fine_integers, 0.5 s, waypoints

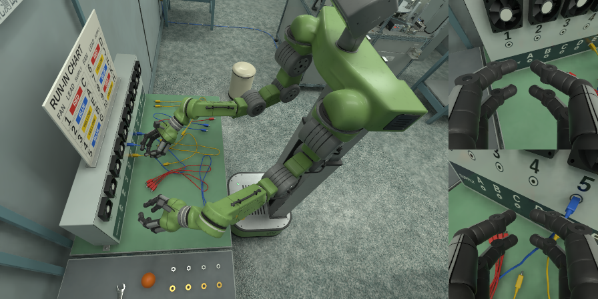R 663 74 150, 70 46 -55, 55 -83 1, 15, tips 18 -16 146, 18 16 146, -18 16 146, -18 -16 146. L 619 350 217, 78 -28 -56, -34 -94 0, 15, tips 18 16 146, 18 -16 147, -18 -16 147, -18 16 146. Base. Camera 473 593 941, -13 -55 -82, -99 7 11
66309,7426,14988,-24446,-7443,-13138,1543,1842,-1574,14625,1842,1569,14642,-1842,1599,14628,-1842,-1566,14649,61858,35027,21719,25988,-4502,13848,1508,1843,1553,14636,1842,-1555,14660,-1842,-1564,14654,-1842,1581,14639,0,0,0

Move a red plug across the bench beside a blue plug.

63182,12780,5801,-24171,-7705,-13165,1567,1842,-1636,14629,1842,1561,14647,-1842,1610,14634,-1842,-1614,14651,61867,34787,21681,26022,-4483,13806,1538,1843,1571,14716,1842,-1578,14668,-1842,-1555,14657,-1842,1607,14628,16,-7,0
